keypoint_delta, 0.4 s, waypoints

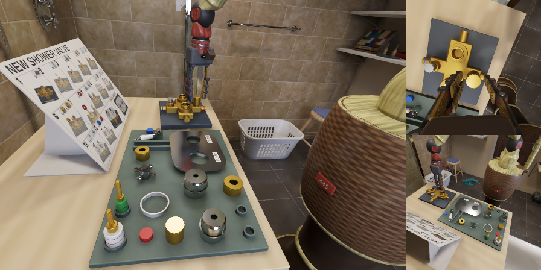R -2 279 784, 0 100 0, 87 0 49, 50. Camera 372, 4 51 86, 100 -8 0

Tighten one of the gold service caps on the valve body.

R499500500524500474476500524
